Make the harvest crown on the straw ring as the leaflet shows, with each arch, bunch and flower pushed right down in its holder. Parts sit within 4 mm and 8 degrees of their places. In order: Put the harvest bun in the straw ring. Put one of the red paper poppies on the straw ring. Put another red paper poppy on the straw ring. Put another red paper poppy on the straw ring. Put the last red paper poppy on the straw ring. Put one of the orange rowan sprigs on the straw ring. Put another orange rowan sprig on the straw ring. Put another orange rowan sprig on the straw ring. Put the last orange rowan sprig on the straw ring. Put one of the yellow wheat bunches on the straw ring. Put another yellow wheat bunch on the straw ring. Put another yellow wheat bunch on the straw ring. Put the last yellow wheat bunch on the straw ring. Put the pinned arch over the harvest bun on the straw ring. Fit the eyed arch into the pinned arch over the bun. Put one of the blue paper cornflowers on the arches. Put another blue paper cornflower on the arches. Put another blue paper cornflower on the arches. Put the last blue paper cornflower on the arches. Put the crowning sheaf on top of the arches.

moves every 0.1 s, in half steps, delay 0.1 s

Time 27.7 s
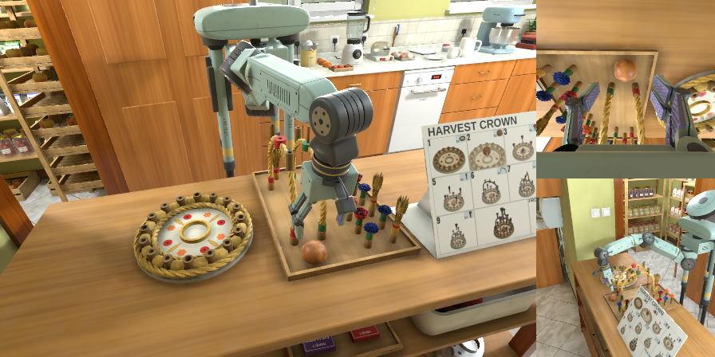C532 R522602362496599517403500477082e484541433

R499548507e478516493
R500554509e472524490
R500552509500502500500e471526488
R500550509e473528487
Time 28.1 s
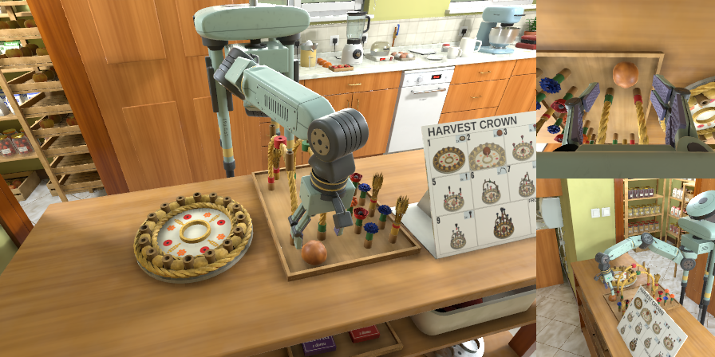C532 R522611364496599517403500477082e480544432

R499552507e474530489
R498552505e476534488
R500548504e480534488
R499530503
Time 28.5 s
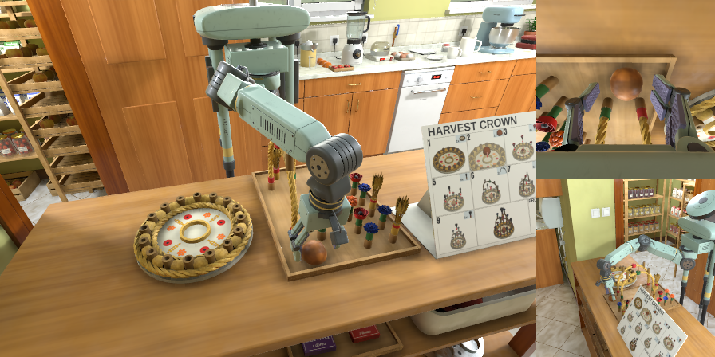C532 R522623365496598517402500478082e474550429

hold
hold
hold
hold
R500500500500500500470
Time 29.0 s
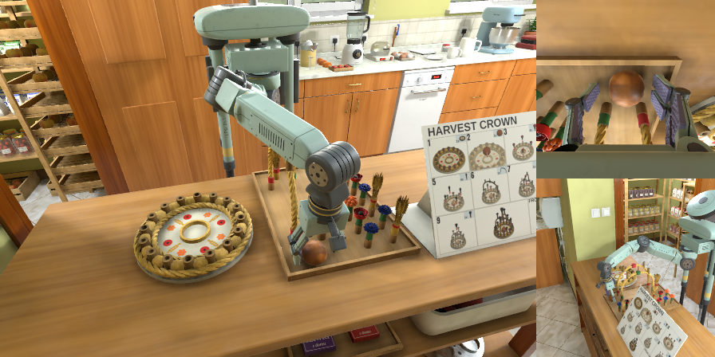C532 R522625365496599517402500478082e473553429

hold
hold
hold
hold
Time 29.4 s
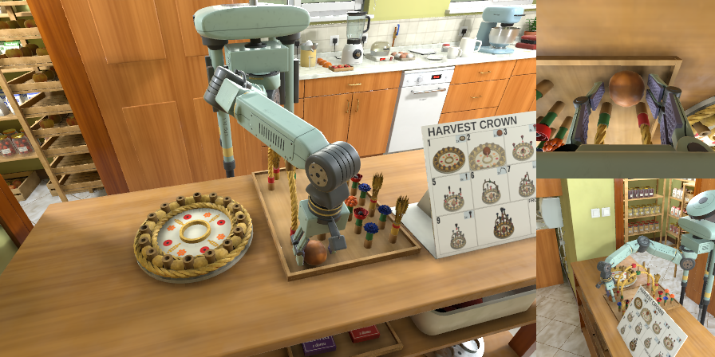C532 R522625365496599517402500478064e473553429

hold
hold
hold
R500500500500500500495
hold
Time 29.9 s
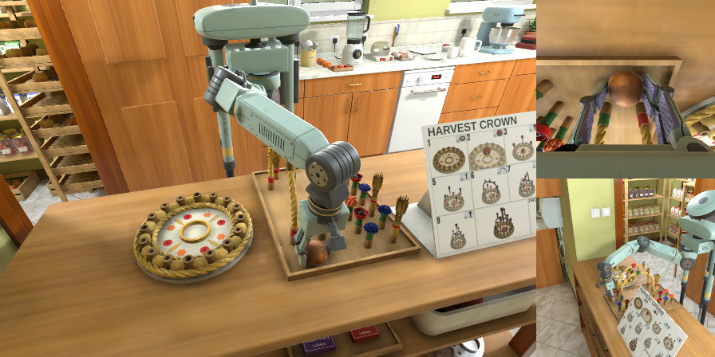C532 R522625365496599517402500478056e473553429

hold
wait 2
R502464495e501506497
R502430490
R501414488
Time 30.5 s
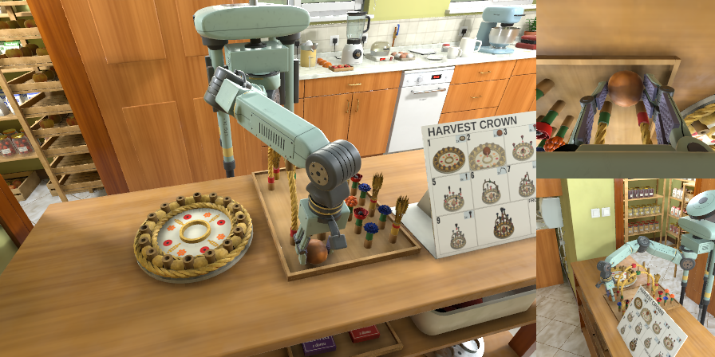C532 R522622365496599517402500478056e473553429

R501416486
R486420487
R467426493
R452438496
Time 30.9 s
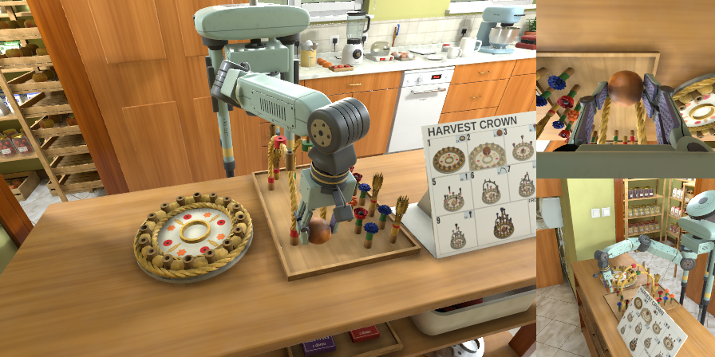C532 R521604362496599517402500478056e477549430

R442452497
R428472497
R418486498
R412490501
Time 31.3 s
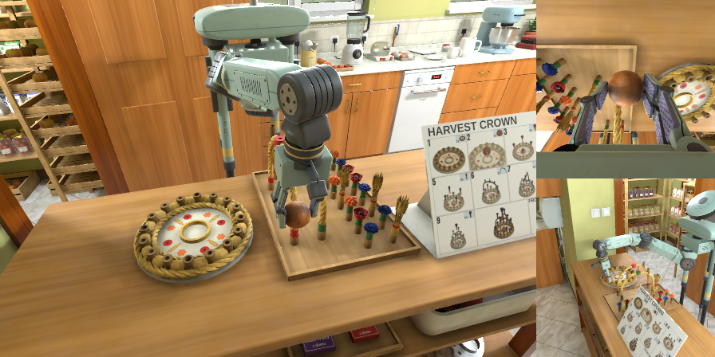C532 R508593361496599516402500478056e473545432

R413490503
R417494505
R421500510501500502500
R424508524
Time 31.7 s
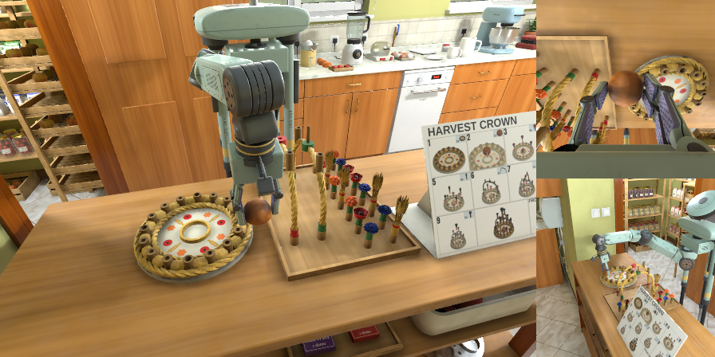C532 R489591362496599517402500478056e462544436

R427516538e425498537
R429520546
R429524546502500499500e420516542
R431518545
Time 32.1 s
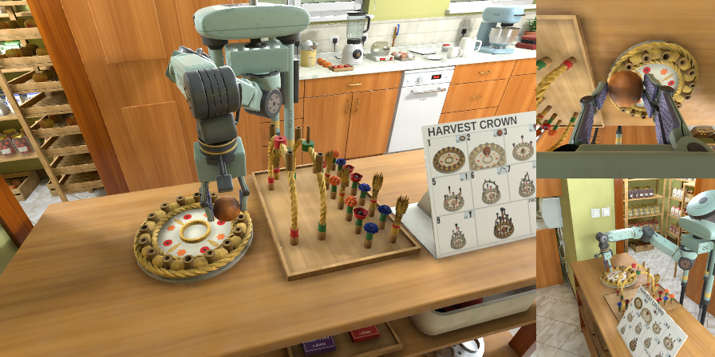C532 R472594369495599516402499478056e447542445

R429518545
R437520543
R451526540e451516540
R465532532e454532529
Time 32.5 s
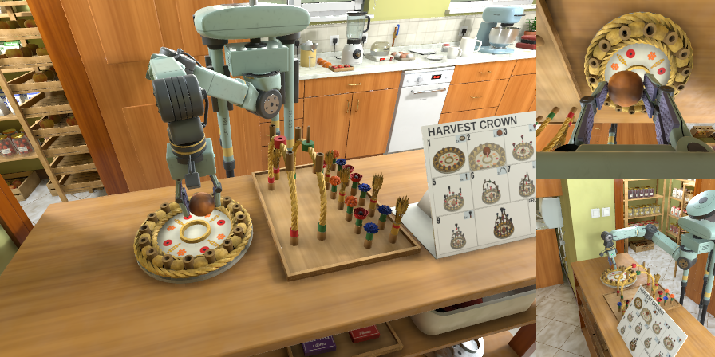C532 R458599379496598517402500478056e433544455

R471536527
R474540523
R477538521
R484522513
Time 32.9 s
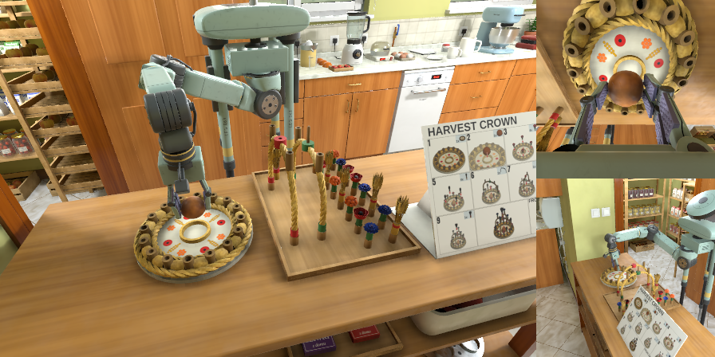C532 R451607385496598517403500478056e425549461

R496506505
hold
hold
R498514501
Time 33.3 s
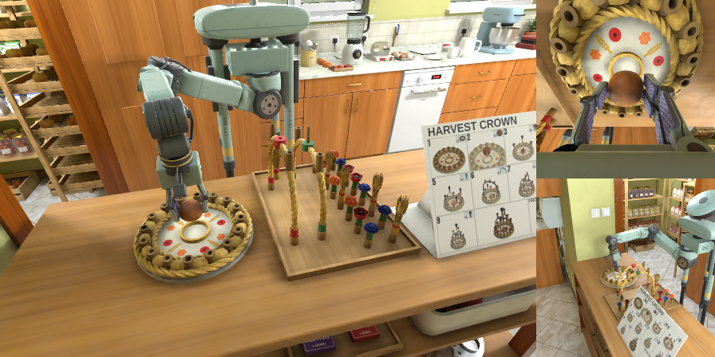C532 R449610387496598517402500478056e423550462

R496530500
R498536501
R499534503
R497532504
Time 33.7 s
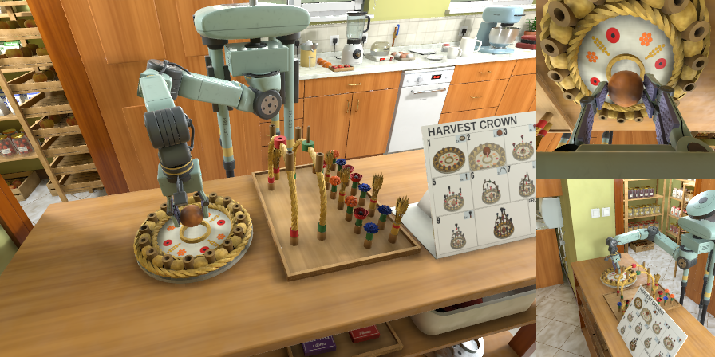C532 R448615387496598518402500478056e422553462

R496530502499500498500
R500528500
R500522500
R500514500
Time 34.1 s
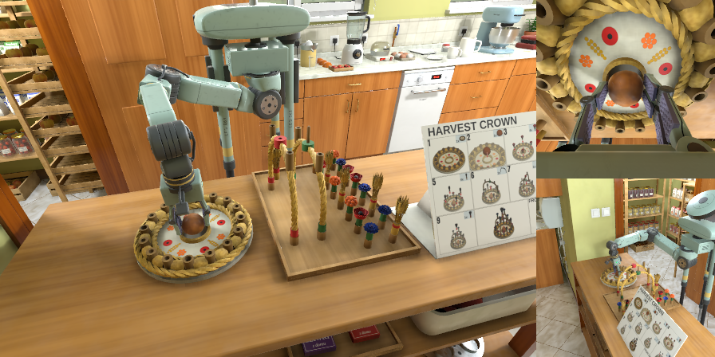C532 R448622388496598517402500478056e421556462

R500504500
hold
hold
R503500501
hold
